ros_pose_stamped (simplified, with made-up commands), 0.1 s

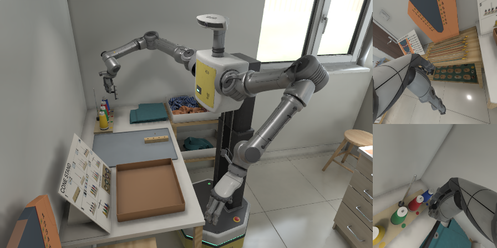R 548 -598 243, 0 1 -100, 15 -99 -1, 11, tips 16 35 134, 25 62 134, 7 63 136, -11 47 60. L 378 618 214, 0 0 -100, -92 -40 0, 104, tips 9 10 133, 25 -112 135, 6 -113 135, -11 -113 131. Base. Camera 784 1188 948, -37 -79 -49, -91 42 2
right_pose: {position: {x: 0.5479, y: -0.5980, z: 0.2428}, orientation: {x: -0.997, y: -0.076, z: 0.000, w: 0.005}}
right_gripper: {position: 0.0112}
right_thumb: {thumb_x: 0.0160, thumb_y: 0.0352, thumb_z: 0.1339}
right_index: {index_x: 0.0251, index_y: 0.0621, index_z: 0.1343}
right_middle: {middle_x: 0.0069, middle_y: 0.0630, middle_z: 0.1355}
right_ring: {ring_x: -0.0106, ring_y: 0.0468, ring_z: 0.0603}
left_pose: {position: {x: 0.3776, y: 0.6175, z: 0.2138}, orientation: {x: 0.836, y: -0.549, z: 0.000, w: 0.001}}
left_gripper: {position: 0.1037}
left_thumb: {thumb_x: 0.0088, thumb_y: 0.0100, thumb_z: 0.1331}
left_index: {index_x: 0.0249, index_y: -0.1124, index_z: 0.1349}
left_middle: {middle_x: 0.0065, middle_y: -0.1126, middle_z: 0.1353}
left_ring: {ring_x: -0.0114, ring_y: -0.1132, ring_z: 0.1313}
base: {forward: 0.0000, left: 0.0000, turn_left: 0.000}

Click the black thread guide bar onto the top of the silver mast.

right_pose: {position: {x: 0.5828, y: -0.6165, z: 0.2736}, orientation: {x: -1.000, y: -0.029, z: 0.000, w: 0.000}}
right_gripper: {position: 0.0000}
right_thumb: {thumb_x: 0.0151, thumb_y: 0.0479, thumb_z: 0.1303}
right_index: {index_x: 0.0245, index_y: 0.0580, index_z: 0.1332}
right_middle: {middle_x: 0.0062, middle_y: 0.0551, middle_z: 0.1319}
right_ring: {ring_x: -0.0106, ring_y: 0.0462, ring_z: 0.0604}
left_pose: {position: {x: 0.3779, y: 0.6174, z: 0.2138}, orientation: {x: 0.836, y: -0.549, z: 0.000, w: 0.001}}
base: {forward: 0.0000, left: -0.0001, turn_left: 0.000}
